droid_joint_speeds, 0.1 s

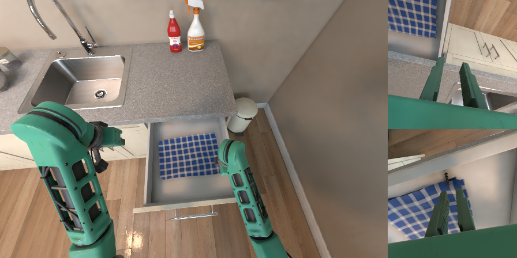R joints -12 -15 30 89 132 129 57, 403 -157 51, 1 -2 -100, -100 4 -1, 15. L joints 1 -11 56 88 105 165 104, 472 242 299, 26 0 -97, 1 100 0, 30. Torso joints 396. Base. Head -6 63. Camera 263 -6 768, 45 -4 -89, -10 -100 0

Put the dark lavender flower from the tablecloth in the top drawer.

[-0.02, 0.12, -0.12, 0.03, -0.06, 0.10, 1.35, 0.86, 0.00, -0.01, 0.00, 0.00, 0.00, 0.00, 0.00, 0.71, 0.000, 0.000, 0.000, 0.00, 0.00, 0.00]
